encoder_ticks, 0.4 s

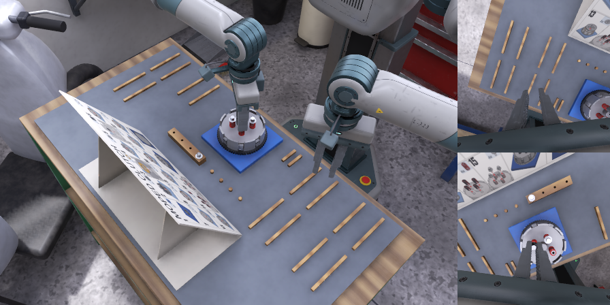R joints 87 12 -92 106 -93 89 -53, 507 46 114, 0 0 -100, -54 -84 0, 10. L joints 81 57 -76 126 90 -98 98, 488 288 161, 0 0 -100, 50 -87 0, 24. Torso joints 742. Camera 976 531 909, -39 -45 -81, -75 66 -1
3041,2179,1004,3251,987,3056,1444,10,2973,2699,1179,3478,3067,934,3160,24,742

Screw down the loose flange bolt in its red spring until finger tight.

3025,2179,1022,3251,975,3074,2138,0,2973,2700,1179,3477,3067,934,3160,24,742
